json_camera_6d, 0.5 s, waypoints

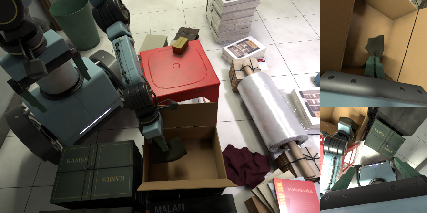R -223 -38 453, 11 56 82, -69 64 -35, 110. L 15 137 669, 37 80 48, 1 51 -86, 4. Camera 979, -11 -56 -82
{"right": {"position": [-0.223, -0.038, 0.453], "rotation": [0.717, 0.526, -0.457, -0.689, 0.637, -0.347], "gripper": 0.110}, "left": {"position": [0.015, 0.137, 0.669], "rotation": [0.927, -0.326, -0.185, 0.008, 0.511, -0.859], "gripper": 0.004}}

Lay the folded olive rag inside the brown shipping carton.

{"right": {"position": [-0.223, -0.038, 0.454], "rotation": [0.717, 0.527, -0.456, -0.689, 0.637, -0.347], "gripper": 0.110}, "left": {"position": [0.018, 0.171, 0.688], "rotation": [0.927, -0.327, -0.185, 0.006, 0.507, -0.862], "gripper": 0.000}}
